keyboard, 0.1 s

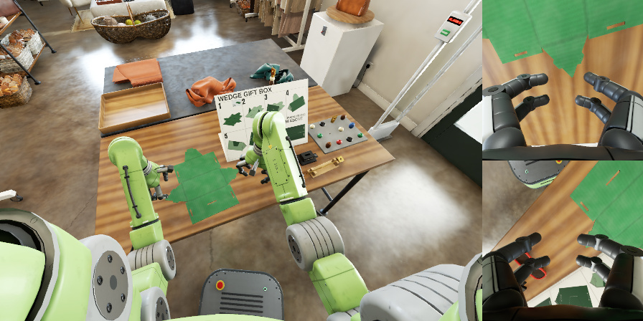R 51 628 377, -11 99 -2, -93 -9 35, 51, tips 18 -39 141, 18 28 131, -18 28 131, -18 -28 131. L -309 676 346, 6 100 7, 16 6 -98, 51, tips 18 39 141, 18 -28 131, -18 -28 131, -18 28 131. Base. Camera 747, 0 82 58, 100 0 0

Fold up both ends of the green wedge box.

R> a6 f2 w9 q4 x16 thumb 0 4 -1 ring 0 2 0 L> f2 s3 e6 x16 thumb 0 -4 -2
